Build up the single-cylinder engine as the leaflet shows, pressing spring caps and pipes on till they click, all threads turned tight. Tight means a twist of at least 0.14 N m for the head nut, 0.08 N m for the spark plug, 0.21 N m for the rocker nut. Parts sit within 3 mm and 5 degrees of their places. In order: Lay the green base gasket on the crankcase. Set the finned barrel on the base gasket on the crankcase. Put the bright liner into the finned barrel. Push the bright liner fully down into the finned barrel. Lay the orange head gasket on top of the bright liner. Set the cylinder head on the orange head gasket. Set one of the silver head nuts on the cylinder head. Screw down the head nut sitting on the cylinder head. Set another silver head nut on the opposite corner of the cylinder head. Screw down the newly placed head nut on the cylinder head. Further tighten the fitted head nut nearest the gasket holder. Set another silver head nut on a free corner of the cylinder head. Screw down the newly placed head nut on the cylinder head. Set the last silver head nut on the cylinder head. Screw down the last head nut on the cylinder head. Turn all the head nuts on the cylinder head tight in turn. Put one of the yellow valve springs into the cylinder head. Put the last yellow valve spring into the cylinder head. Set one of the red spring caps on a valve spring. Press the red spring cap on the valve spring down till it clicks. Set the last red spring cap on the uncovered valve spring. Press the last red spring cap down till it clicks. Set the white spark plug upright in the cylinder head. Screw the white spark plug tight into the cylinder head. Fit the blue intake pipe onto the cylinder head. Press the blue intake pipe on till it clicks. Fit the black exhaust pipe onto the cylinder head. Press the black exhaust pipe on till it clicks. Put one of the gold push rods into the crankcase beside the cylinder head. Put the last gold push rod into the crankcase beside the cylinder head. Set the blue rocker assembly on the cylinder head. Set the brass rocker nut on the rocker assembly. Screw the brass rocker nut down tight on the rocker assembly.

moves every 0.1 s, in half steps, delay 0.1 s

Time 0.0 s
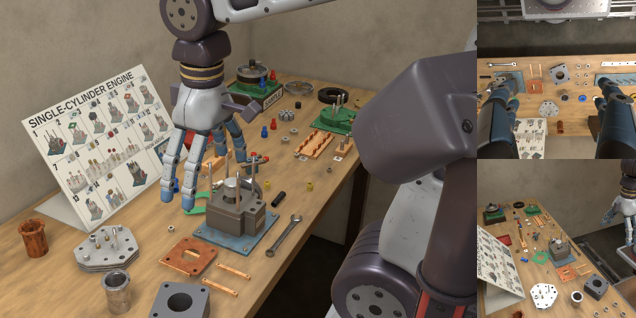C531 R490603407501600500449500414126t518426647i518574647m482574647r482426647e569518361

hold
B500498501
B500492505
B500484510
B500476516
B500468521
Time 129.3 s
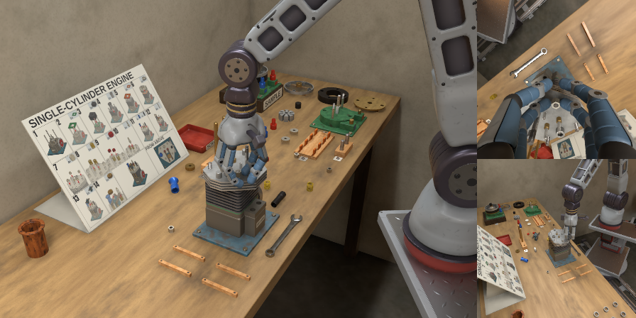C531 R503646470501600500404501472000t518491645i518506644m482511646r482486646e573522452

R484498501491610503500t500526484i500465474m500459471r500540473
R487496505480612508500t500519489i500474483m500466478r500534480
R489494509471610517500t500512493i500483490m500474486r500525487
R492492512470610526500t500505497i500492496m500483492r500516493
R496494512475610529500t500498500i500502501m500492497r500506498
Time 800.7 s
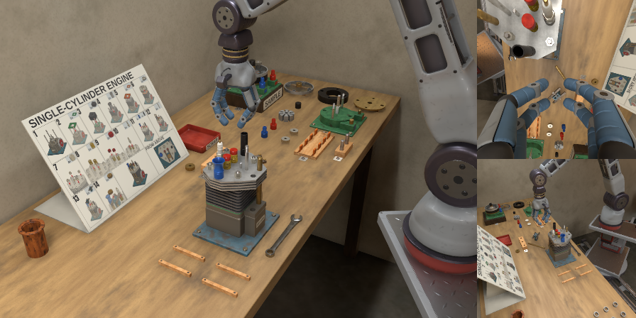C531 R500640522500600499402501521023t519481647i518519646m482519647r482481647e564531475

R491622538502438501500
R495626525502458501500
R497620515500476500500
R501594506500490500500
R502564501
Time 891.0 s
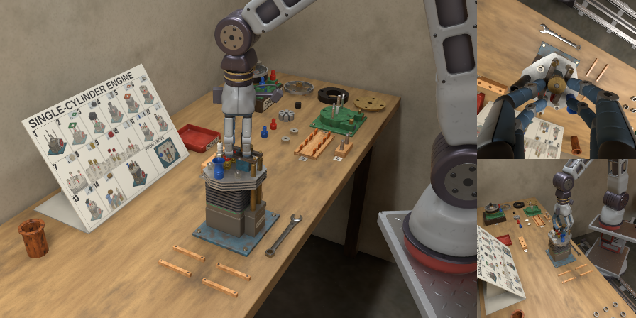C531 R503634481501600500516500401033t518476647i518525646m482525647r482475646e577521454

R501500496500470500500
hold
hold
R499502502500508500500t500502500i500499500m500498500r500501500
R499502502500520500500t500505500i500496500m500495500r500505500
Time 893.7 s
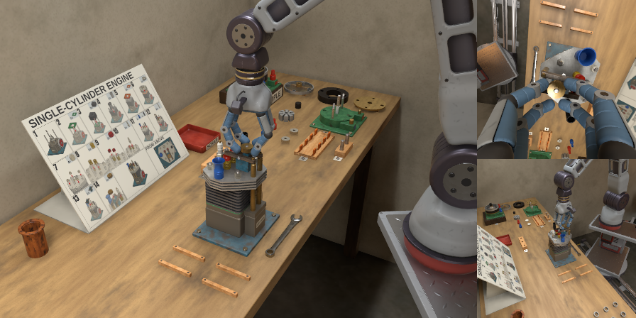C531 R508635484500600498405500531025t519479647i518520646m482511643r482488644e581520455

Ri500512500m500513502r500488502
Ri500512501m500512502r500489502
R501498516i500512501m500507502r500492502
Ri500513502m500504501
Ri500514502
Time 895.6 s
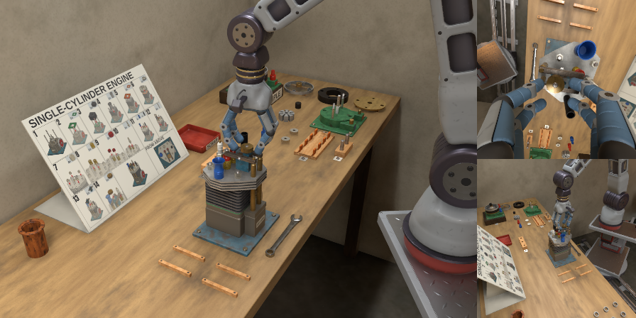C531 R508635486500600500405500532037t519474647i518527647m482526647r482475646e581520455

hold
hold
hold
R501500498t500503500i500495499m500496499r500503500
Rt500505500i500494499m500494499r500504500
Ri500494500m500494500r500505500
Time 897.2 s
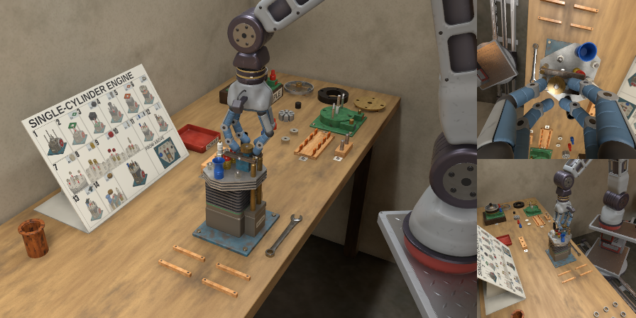C531 R508635485500600500405500532030t519478647i518525647m482509647r482490647e581520455

Rm500495500r500505500
Rm500495500r500505500
Rt500503499i500497499m500498499r500502499
Rt500510497i500487496m500489494r500511494
Rt500503500i500499500m500498500r500503500
Rt500505499i500491498m500491497r500509497
Rt500513495i500479493m500480490r500520490
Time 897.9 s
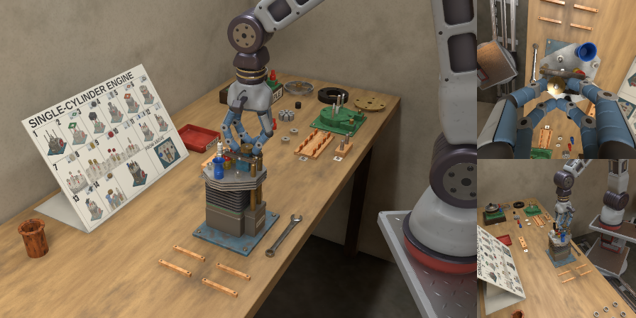C531 R508635485500600500405500532029t519480647i518525647m482506647r482493647e581520455

Rt500522490i500468486m500469480r500530481
Rt500522490i500466485m500469479r500530480
Rt499522490i500466484r500530480
Rm500471479r500529480
Ri500466484m500471480r500528480
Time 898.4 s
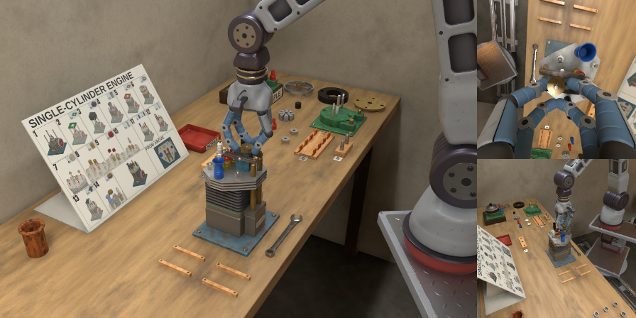C531 R508635485500600500405500532026t519482646i518524647m482504646r482495646e581520454

Rt500522490m500472480
Rm500473480r500527481
Rr500526481
Rm500474481r500525482
Rm500475482r500524482
Rm500476482r500524483
Rm500477483r500523484
Rm500478483r500522484
Rm500478484
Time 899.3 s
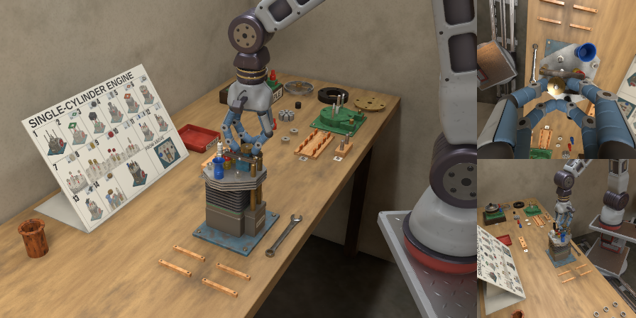C531 R508635485500600500405500532026t519482646i518524647m482504642r482494642e581520454

R502500501499504497500r500522485
R504500501499518497500m500478486r500522486
R504500501498530499500
R504500501500522500500i500465484
hold
R503500502501502498500i500466484
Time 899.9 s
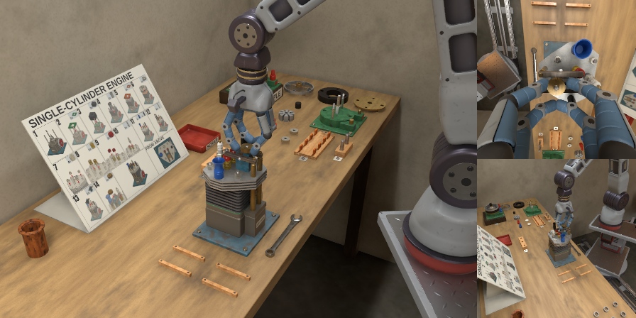C531 R509635485499600500411500546025t519482646i518523647m482504642r482494642e582520454

hold
hold
hold
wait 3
R503500502499518497500
R506500502499532497500
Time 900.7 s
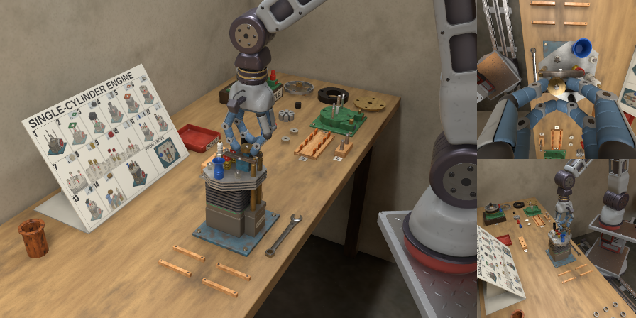C531 R509634485500600500413500550025t519482646i518523647m482504642r482494642e582520454

R504500501498526499500
hold
R503500502
hold
hold
Rt499521491
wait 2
R504500501499518497500
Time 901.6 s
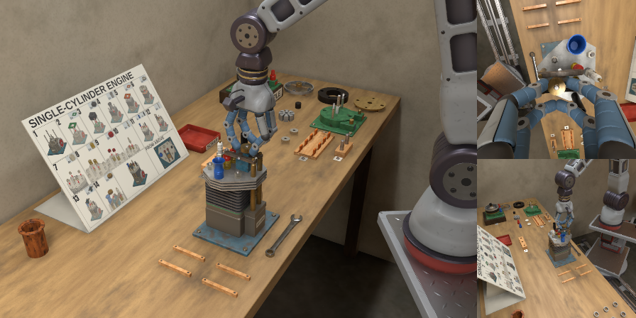C531 R509634484499600500420500559025t518482646i518523647m482504642r482494642e582520454

R507500500499534497500
R507500500501528498500
Rt500521490
hold
hold
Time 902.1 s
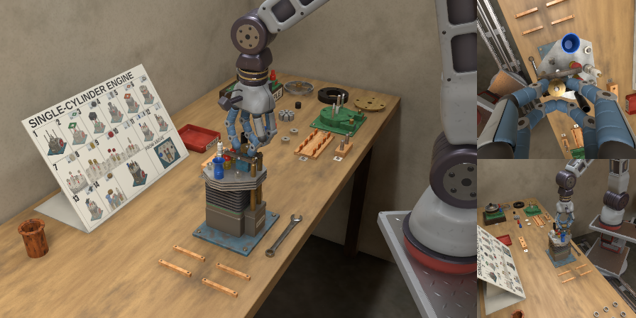C531 R509634484499600500430499571025t518483646i518524647m482504642r482494642e583519454

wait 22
Rt500519491i500468485m500480487r500520487
Rt500510496i500484494m500494495r500506495
Rt500499500i500500501m500508500r500492500
R505500506499502497500i500501500
R505500506t500499500i500501500m500508501r500492501
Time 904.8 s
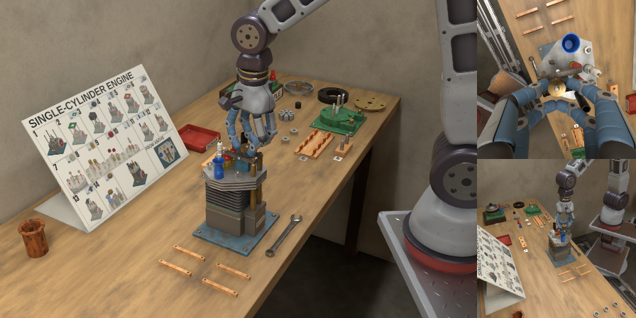C531 R510634484500600500430500571027t519482646i518525647m482507641r482492641e583519454

Rm500504501r500496501
Rt500500499i500502500
Rt500496499i500505499m500504501r500496501
Rt500493500i500505500m500511503r500490503
Ri500503500m500513504r500489504
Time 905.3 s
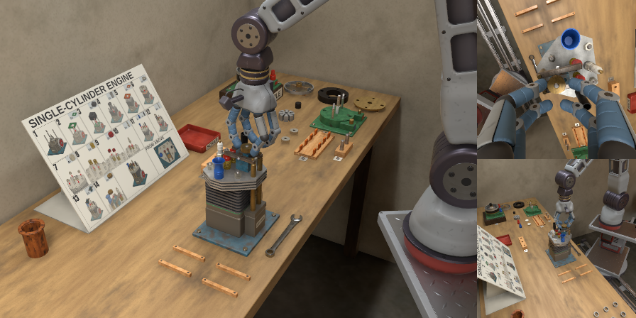C531 R510634485500600500430500572038t519475646i518529647m482518644r482481644e583519454

Rt500497501i500501500r500491503
Rt500500501i500498500m500506502r500495502
Rt500501500i500497500
Ri500497500
R500496500i500497500
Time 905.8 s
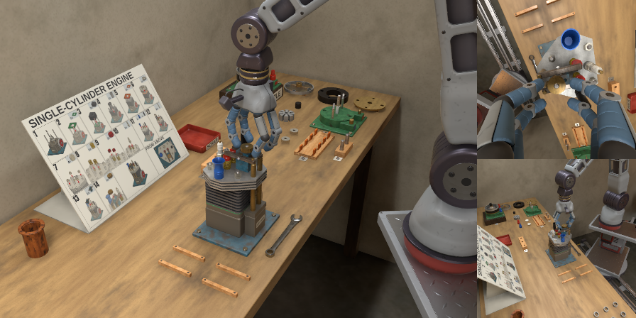C531 R510634484500600500430500572037t519474646i518527647m482526647r482474646e583519454

hold
hold
Rm500499500
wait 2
Rt500501500i500498500m500498500r500501500
Rt500504500i500495500m500495500r500504500
Ri500495500
Rt500504500i500495500m500495500r500504500
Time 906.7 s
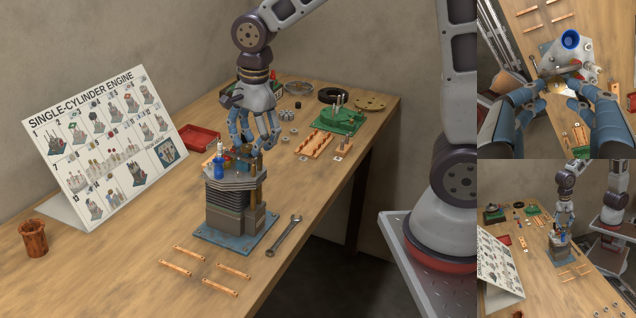C531 R510634484500600500430500572029t519477646i518522647m482522647r482477646e583519454

Rt500504500i500495500m500495500r500504500
Rt500504500i500499500m500495500r500504500
Rt500499500m500495500r500504500
Rt500499500m500495500r500504500
Rm500495500r500504500
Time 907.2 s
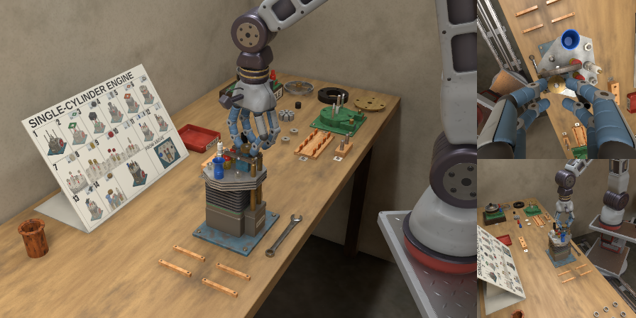C531 R510634484500600500430500572027t519479647i518521647m482515647r482482646e583519454

Rm500495500r500504500
Rm500495500r500504500
Rm500495500r500504500
Rm500495500r500504500
Rm500495500r500504500
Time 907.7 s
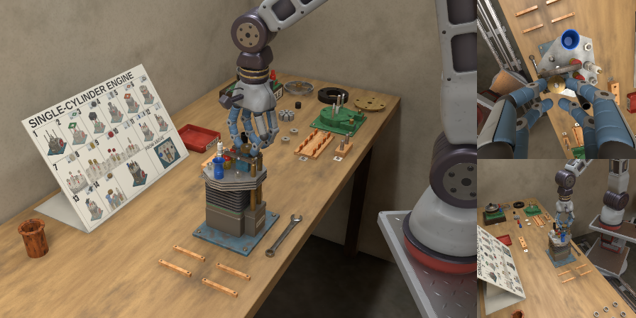C531 R510634484500600500430500572027t519479647i518521647m482508647r482488646e583519454

Rm500495500r500504500
Rr500504500
Rr500504500
Rr500505500
Ri500498499r500503500
Rt500509497i500486495m500487493r500512494
Rt500514495i500479492m500480489r500518490
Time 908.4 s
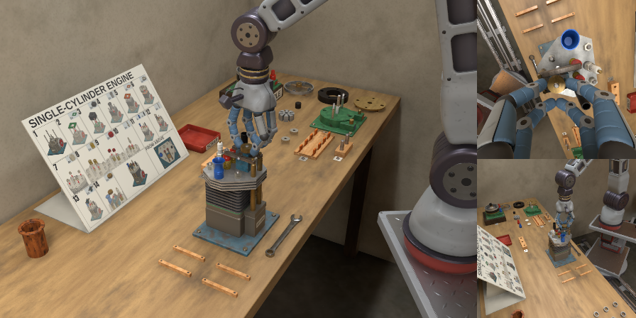C531 R510634484500600500430500572024t519480646i518520646m482504647r482493647e583519454

Rt500510496i500484494m500483491r500514492
Rt500510497i500484494r500514493
Ri500483494m500483492
Rr500515493
Rt500511496i500482493m500482491r500516492
Ri500481493m500482490r500517492
Rt500512496i500480493m500481490r500518491
Rt500512495i500480492m500480489
Rt500513495i500479492r500519490
Rr500520490
Rt500514495i500478491m500479488r500520489
Ri500477491m500478488r500521489
Rt499514494i500477490m500478487r500521488
R500498500500504500500t499515494i500476490m500477486r500522488
R502498497500520500500t500516493i500474488m500475485r500524486
R505500496500534500500t500519492i500471486m500472482r500527484
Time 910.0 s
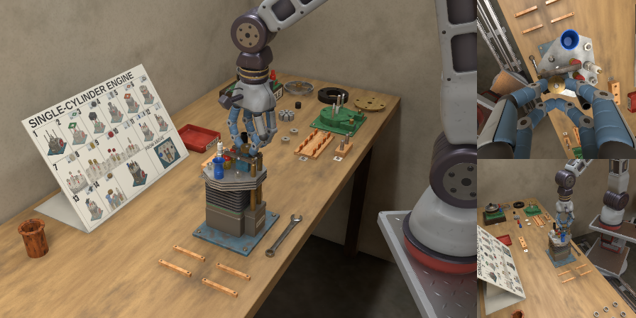C531 R510634484500600500434500575022t518481646i518519646m482503646r482493646e583519454

R504500498500526500500t500521491i500468485m500470480r500529482
Ri500468483m500469479r500530481
Ri500468484
hold
R503498499500504500500
R504498498500522500500
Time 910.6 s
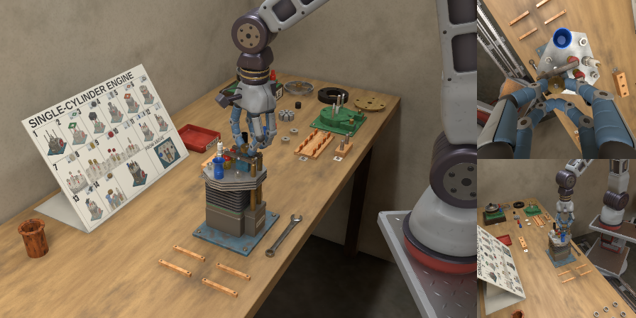C531 R511634484500600500444500583021t518482646i518519646m482503646r482493646e583519453

R505498496500534500500
R504498498500526500500
hold
hold
R503498499500504500500
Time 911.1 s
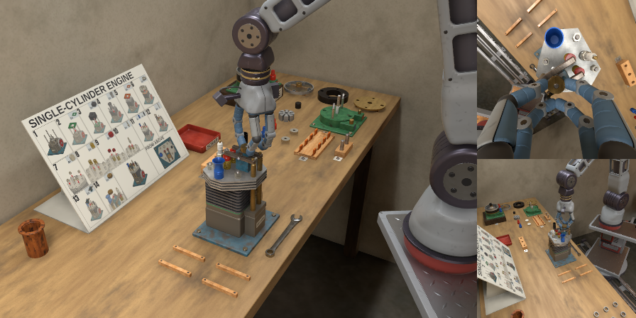C531 R511634483501600500459500591021t518482646i518519646m482503646r482493646e584519453

R502498497500520500500
R503498495500534500500
R503498495500526500500
hold
R503500499
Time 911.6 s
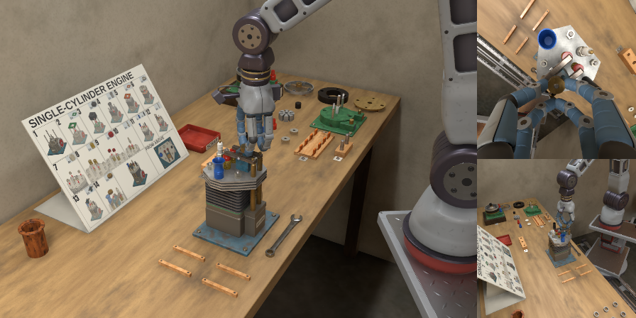C531 R511634482501600500475500597021t518482646i518519646m482503646r482493646e584519453

hold
R503498499499508502500
R505498493499544502500
R504498488500574500500
R502498489498560499500
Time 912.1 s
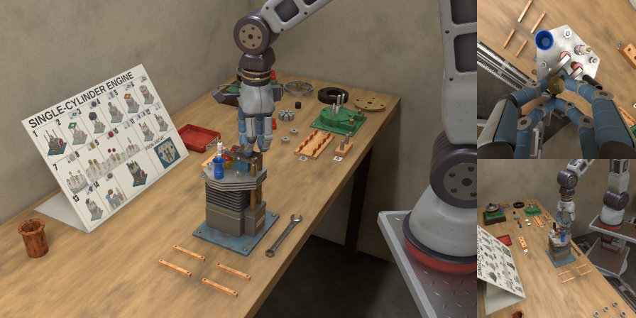C531 R511634482500600500494500600021t518482646i518519646m482503646r482493646e584519452

R503498495498526499500
hold
hold
R500500493500542500500
R499500487500578500500
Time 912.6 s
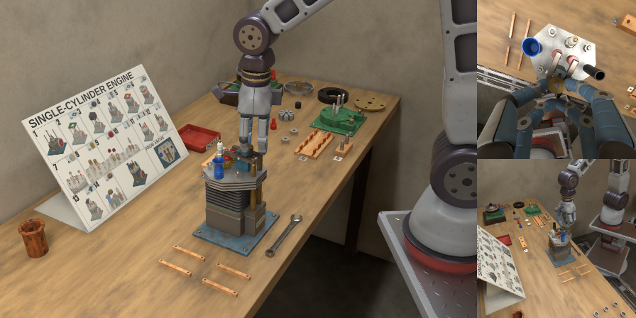C531 R511634480500600500523500597021t518482646i518519646m482503646r482493646e584519452

R500498490500564500500
R502498494
hold
hold
R497498493500542500500
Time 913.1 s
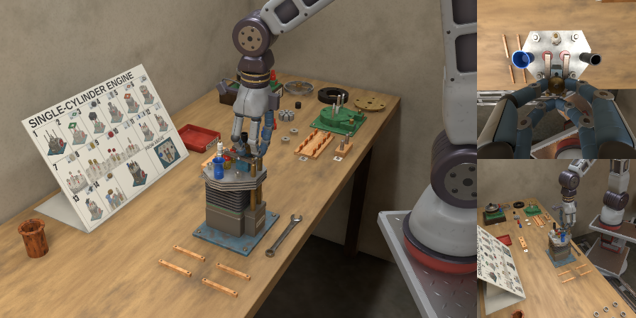C531 R511634479500600500549500587021t518482646i518519646m482503646r482493646e584519452

R495498489500578500500
R497498491500564500500
R499498494
hold
hold
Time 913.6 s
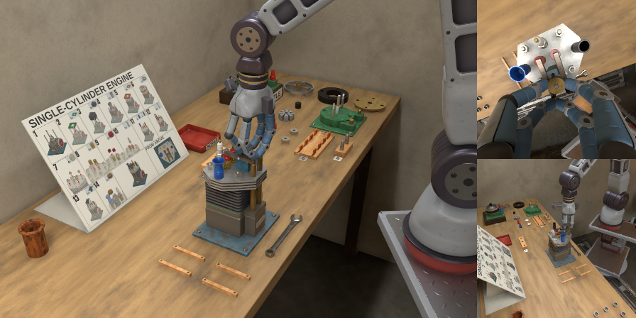C531 R510634478500600500578500562021t518482646i518519646m482503646r482493646e584519452

R497498493498544499500
R491498492498580499500
R493498493500564500500
hold
R501498496
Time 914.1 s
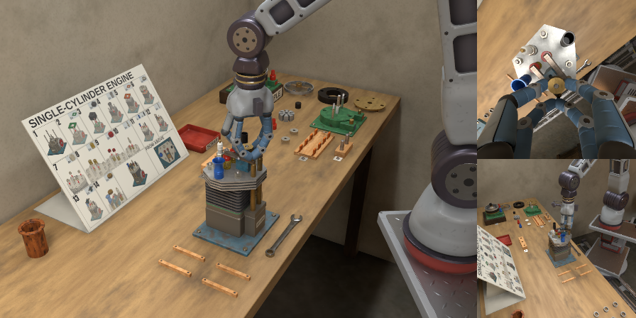C531 R508634478500600500596500529021t519482646i518519646m482503646r482493646e583519452

hold
R501498496500506500500
R495498497500540500500
R491498496500568500500
R492498494500554500500
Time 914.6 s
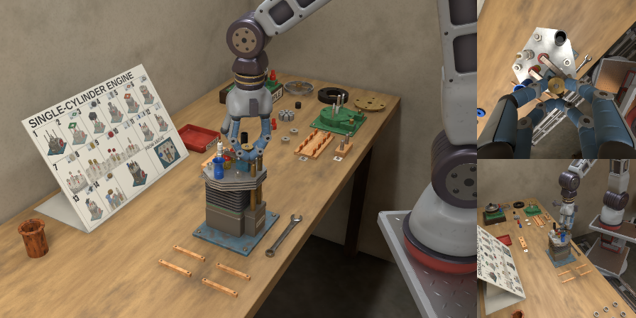C531 R507634477500600500600500504021t519482646i518519646m482503646r482493646e582520452

R496498495500524500500
hold
hold
Rt500516493i499475489m500476486r500523487
R499498497500498500500t500506498i500491497m500491496r500508496
R501498496500496500500t500499500i500500501m500501500r500500501
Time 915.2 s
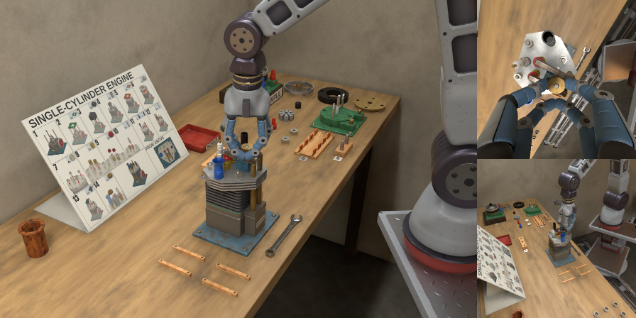C531 R507634477501600500600499494022t519481646i518519646m482503646r482493646e581520452

R502498497500492500500i500501500r500499500
R504500498500482500500t500499500
R504500501500466500500i500500499m500500499r500500499
R511500502500432500500t500498499i500502499m500502499r500498499
R514500505500402500500t500493500i500506500m500508500r500492500
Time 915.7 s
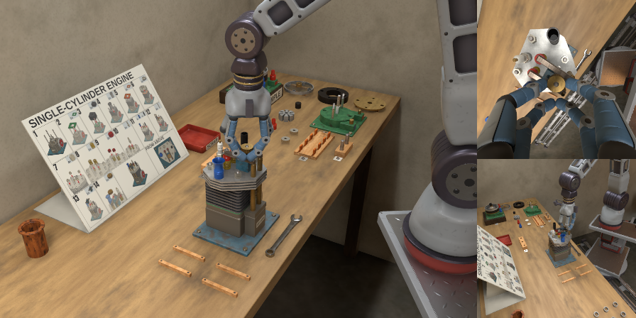C531 R508634477500600500598499522026t519479646i518522646m482505646r482490646e583519452

R516500509500386500500t500491500i500509500m500514500r500486500
R514500512500382500500i500507500m500516500r500486500
R513500514500380500500t500498500i500503500m500515500r500490500
R509500516500380500500i500499500
R505500518500382500500t500502500i500497500
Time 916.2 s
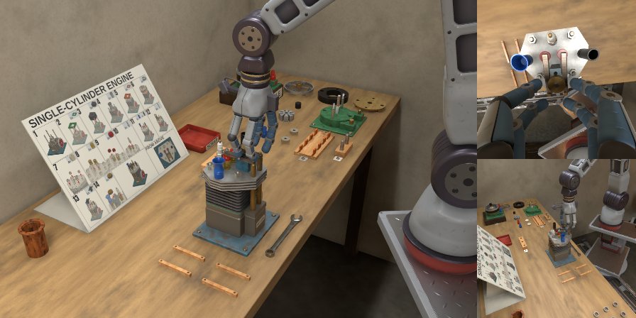C531 R511634480500600500530500595042t519471646i518529646m482524646r482476646e585519452

R499500519500382500500t500503500i500497500
R496500517501382498500
R493500517501380498500
R490500515500380500500
R486500513500382500500
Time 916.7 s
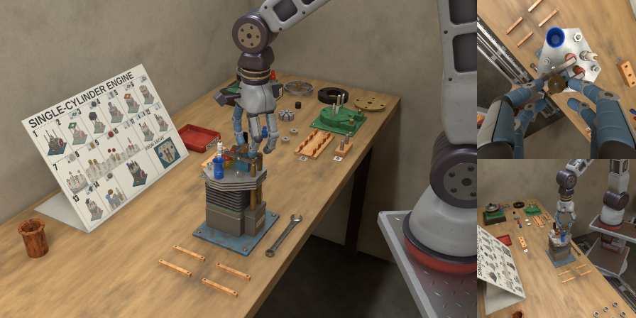C531 R510634484501600500431501572036t519474646i518526646m482526646r482475646e583520454

R484500509502382501500
R484500506500388500500
R489500502500428500500
R496500499500472500500
hold
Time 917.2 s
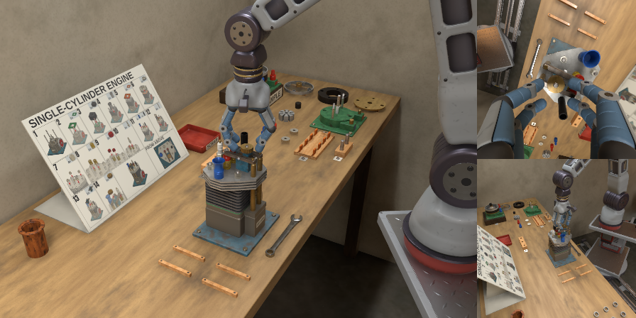C531 R507634486501600500400501507036t519474646i518526646m482526646r482475646e580520455

hold
Rt500501500i500499500m500499500r500501500
Rt500504500i500495500m500496500r500504500
hold
Rt500504500m500496500r500504500
Rt500504500i500496500m500496500r500504500
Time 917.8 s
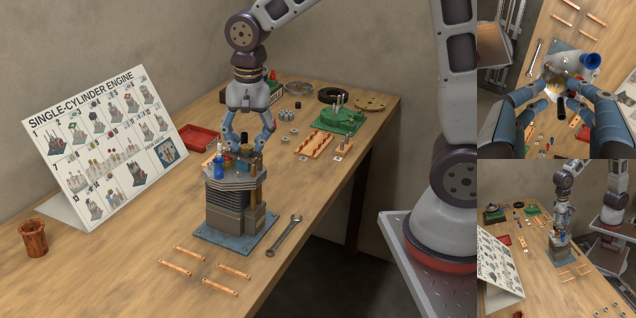C531 R507634486501600500400501506027t519478646i518521646m482522646r482479646e580520455

Rt500504500i500496500m500496500r500504500
Rt500504500i500495500m500496500r500504500
Rt500499500i500501500m500496500r500504500
Ri500501500m500496500r500504500
Rm500496501r500504501
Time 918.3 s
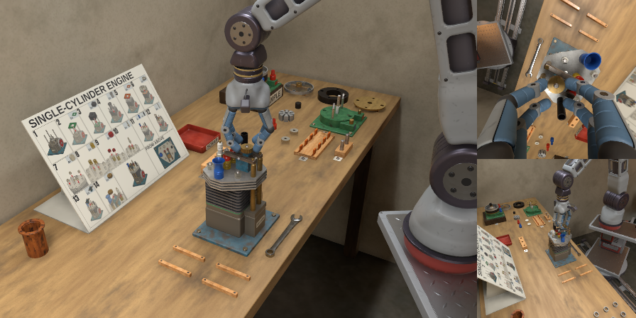C531 R507634486501600500400501506027t519479647i518521647m482516646r482484646e580520455

Rm500496500r500504500
Rm500495500r500505500
Rm500494500r500506500
Rm500495500
Rm500495500r500505500
